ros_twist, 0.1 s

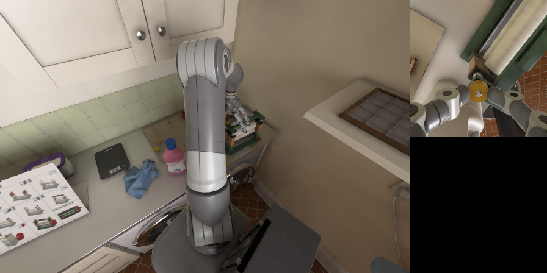R 330 -488 220, -5 -1 -100, -97 -24 5, 20, tips 0 -23 175, 30 106 171, 0 20 177, -30 107 171. Base. Head -49 49. Camera -9 98 860, 43 -49 -76, -75 -66 0

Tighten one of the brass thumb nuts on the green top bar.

twist: {linear: {x: 0.003, y: 0.000, z: -0.001}, angular: {x: 0.00, y: -0.01, z: -1.03}}
gripper: {position: 0.004}
thumb: {thumb_x: 0.000, thumb_y: 0.000, thumb_z: 0.000}
index: {index_x: 0.000, index_y: -0.024, index_z: 0.009}
middle: {middle_x: 0.000, middle_y: 0.000, middle_z: 0.000}
ring: {ring_x: 0.000, ring_y: -0.009, ring_z: 0.006}
cmd_vel: {linear: {x: 0.000, y: 0.000}, angular: {z: 0.00}}
head: {pan: 0.00, tilt: 0.00}
